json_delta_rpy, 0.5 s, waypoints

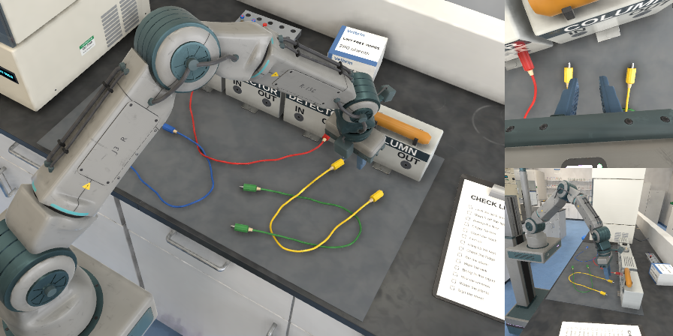R 632 -292 894, 24 -5 -97, -20 -98 0, 28. Base. Camera -118 -475 1804, 53 30 -79, 52 -85 3

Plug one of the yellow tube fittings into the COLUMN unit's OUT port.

{"arm": {"position": {"x": -24.5, "y": -66.3, "z": -9.7}, "rotation": {"roll": 0.0, "pitch": 0.4, "yaw": -7.3}}}
